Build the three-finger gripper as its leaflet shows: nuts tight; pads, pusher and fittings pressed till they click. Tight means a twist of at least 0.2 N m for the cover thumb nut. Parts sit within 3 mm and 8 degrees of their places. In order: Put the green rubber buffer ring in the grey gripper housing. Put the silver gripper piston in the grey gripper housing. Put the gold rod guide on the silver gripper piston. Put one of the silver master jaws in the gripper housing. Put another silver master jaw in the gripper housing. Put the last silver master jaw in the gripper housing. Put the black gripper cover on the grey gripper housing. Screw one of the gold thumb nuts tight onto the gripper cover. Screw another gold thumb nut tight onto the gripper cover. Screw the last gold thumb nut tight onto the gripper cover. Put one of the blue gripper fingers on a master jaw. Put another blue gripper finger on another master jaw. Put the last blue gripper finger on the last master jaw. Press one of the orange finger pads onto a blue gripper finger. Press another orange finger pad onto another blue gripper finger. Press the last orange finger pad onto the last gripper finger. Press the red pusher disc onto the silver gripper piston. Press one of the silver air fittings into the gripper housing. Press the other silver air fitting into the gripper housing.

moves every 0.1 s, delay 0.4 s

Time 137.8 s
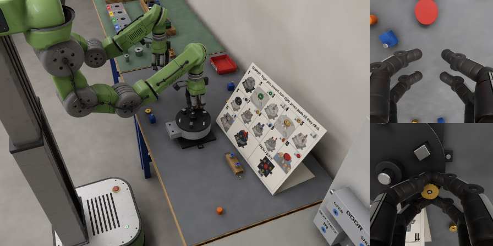C544 R508727511501600500474500596000t519495646i518505646m482505646r482494646e444683470 L469722575500600500522500598025t519521647i518480646m482479647r482521646e401687550

R497500500501555500500
R496500500500555500500
R496500500500556500500i500482490
R497500500500556500500
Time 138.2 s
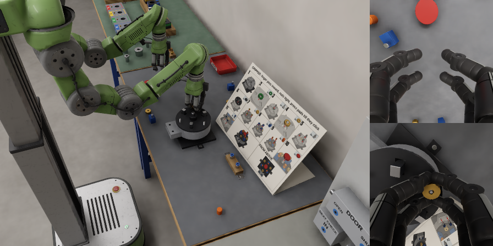C544 R508727510501600500550500586000t519495646i518506646m482506646r482495646e445686470 L469722575500600500522500598025t519521647i518480646m482479647r482521646e401687550

R497500500500554500500
R497500500500545500500
R498500500500533500500
R498500499500519500500
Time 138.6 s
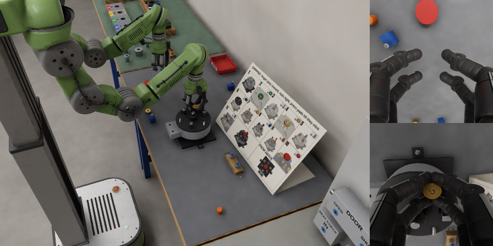C544 R507727510501600500597499525000t519495646i518506646m482506646r482495645e446688470 L469722575500600500522500598025t519521647i518480646m482479647r482521646e401687550

hold
hold
hold
R498500499500491500500t499510495i500484492m500484492r500512494
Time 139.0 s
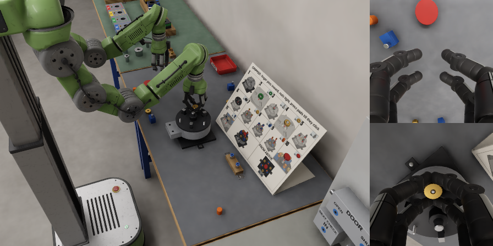C544 R507727511500600499595500468000t519495646i518506646m482505646r482498644e446690471 L469722575500600500522500598025t519521647i518480646m482479647r482521646e401687550

R498499499500480500500t499502498i500494497m500495497r500502498
R498499499500464500500t499492500i500506500m500507500r500490501
R500500499500452500500t500488501i500512502m500512501r500487502
R500500499500446500500t500489501i500513502
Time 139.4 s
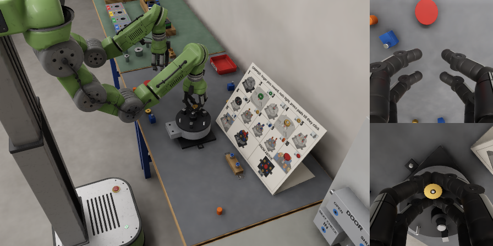C544 R507727511500600499594499465000t519495646i518506646m482505646r482498644e446690471 L469722575500600500522500598025t519521647i518480646m482479647r482521646e401687550

R500499500500445500500i500511502m500510502
R500500500500445500500t500496501
R499500499500445500500i500501500m500502500r500498500
R499500499500445500500
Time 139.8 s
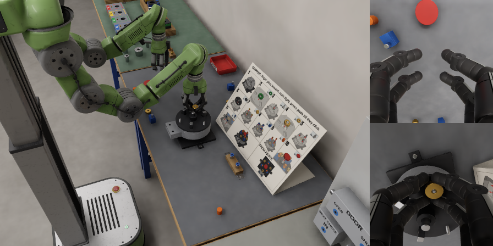C544 R507727510501600499598500519007t518488646i518511646m482511645r482488646e446689471 L469721575501600500522500598025t519521647i518480646m482479647r482521646e401687550

R499501498500445500500t500501500
R500501498500445500500m500499500r500498501
R499500498500445500500r500500501
R499500499500445500500
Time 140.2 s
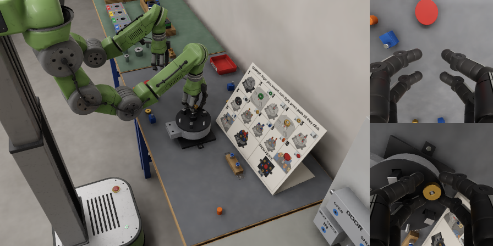C544 R507727510501600500555500583019t518483647i518518647m482517647r482484646e445687470 L469722575501600500522500598025t519521647i518480646m482479647r482521646e401687550

R499501499500445500500t500499500
R499501499500444500500i500495499
R499501498500444500500i500491498
R497502496499445500500i500489497
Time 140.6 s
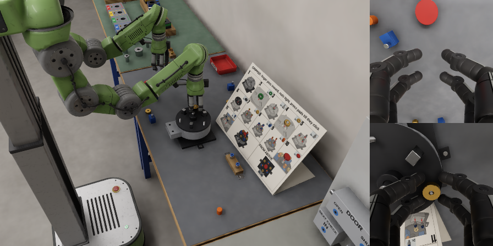C544 R507726510500600501480500598019t518484647i518519647m482517646r482483647e445685470 L469722575500600500522500598025t519521647i518480646m482479647r482521646e401687550

R498501497500445499500i500495499
R498501498500445500500i500499500
R499501500500445500500i500502500r500500499
R500501500499445500500
